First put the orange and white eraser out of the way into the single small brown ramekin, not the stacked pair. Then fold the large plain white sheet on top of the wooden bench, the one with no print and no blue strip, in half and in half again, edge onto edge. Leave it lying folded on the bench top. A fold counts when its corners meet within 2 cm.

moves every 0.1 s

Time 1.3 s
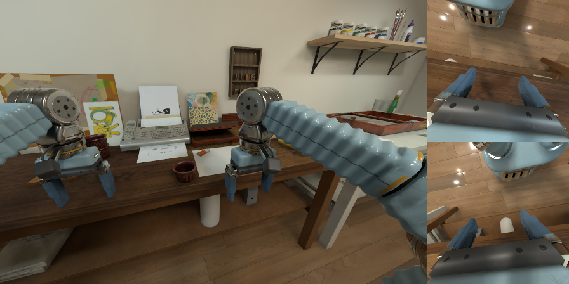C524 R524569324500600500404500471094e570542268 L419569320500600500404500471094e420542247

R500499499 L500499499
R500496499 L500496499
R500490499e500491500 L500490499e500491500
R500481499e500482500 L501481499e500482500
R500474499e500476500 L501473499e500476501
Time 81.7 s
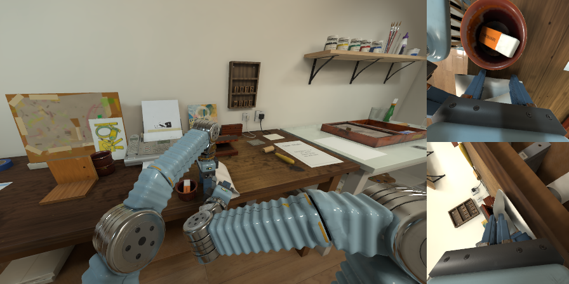C523 R513588353529520594468594490006e565543276 L492597360496600499469500595053e462566293

R511510501507500477500 L499502499500500500500
R509513502505501480500
R506513501503501486500 L499501500
R504512500501501491500
R502507500500500496500
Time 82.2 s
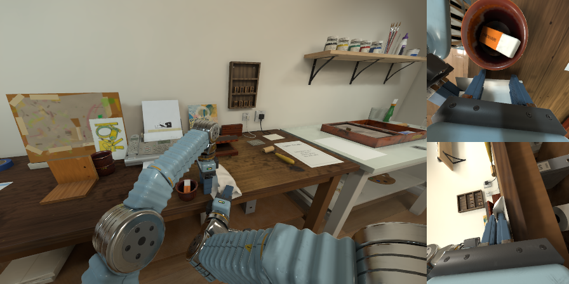C523 R516593354532500595497600501006e541539259 L493597360497600499469500595053e462566294

hold
hold
hold
hold
hold
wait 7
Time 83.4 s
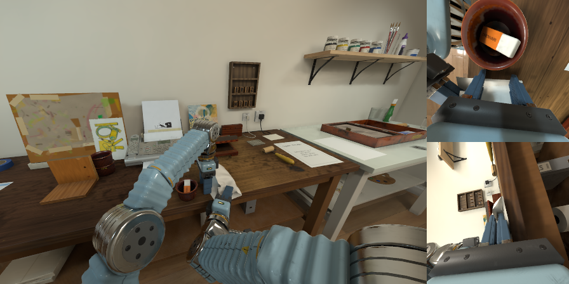C523 R516593354532500595498600501006e540539259 L493597360497600499469500595053e462566294

hold
hold
hold
hold
hold
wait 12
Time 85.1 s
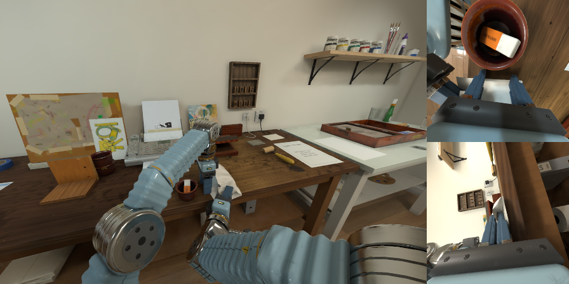C523 R516593354532500595498600501006e540539259 L493597360497600499469500595053e462566294

hold
hold
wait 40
L500493501501500498500
L502484501502500495500
R502503500 L503474502503500490500
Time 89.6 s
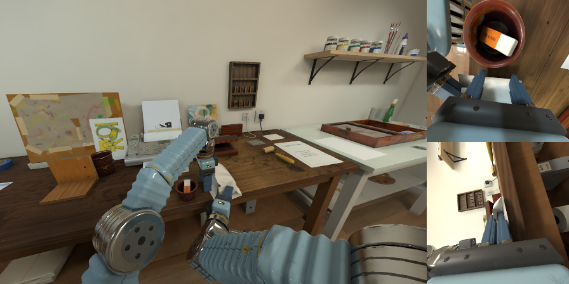C523 R516593354532500595498600501006e540539258 L493595361500600500469500595053e462566294

L503468502504500485500
L501465503506500481500
L501463502508500478494
L504464502508500477500
L510466503507500477493
